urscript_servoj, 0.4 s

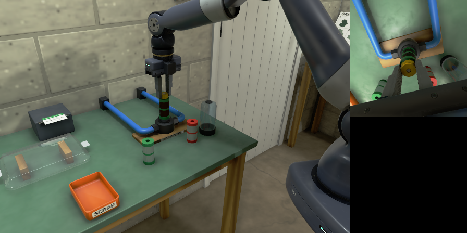R joints 49 48 59 0 73 -166, 433 -426 952, 1 0 -100, -89 -46 0, 27. Torso joints 483. Base. Camera 555 407 1305, -17 -87 -47, -98 19 -1
servoj([0.8517, 0.8412, 1.0271, 0.0013, 1.2658, -2.8994])
rq_move(192)
set_torso([0.483])
set_base([0.000, 0.000, 0.0000])

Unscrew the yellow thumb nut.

servoj([0.8482, 0.8480, 1.0143, -0.0048, 1.2811, -2.9201])
rq_move(150)
set_base([0.000, 0.000, 0.0001])
